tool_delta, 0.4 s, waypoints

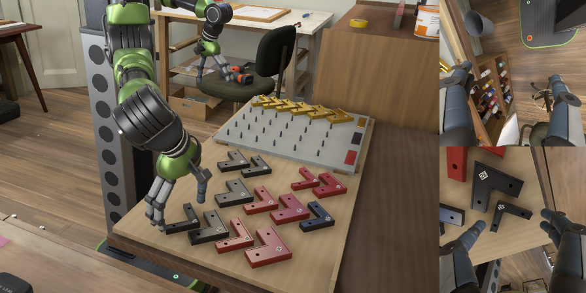R -61 472 606, 0 100 0, -70 0 -72, 93, tips 0 -56 145, 12 54 147, -12 55 147. L -5 463 1380, 19 96 -19, -76 27 59, 126, tips 0 75 145, 12 -74 147, -12 -74 147. Base. Camera 1420, 2 48 88, 100 -3 0

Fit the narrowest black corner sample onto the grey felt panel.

R501498500500500500501t500499500i500500500 L500500500500500500500 B500500500
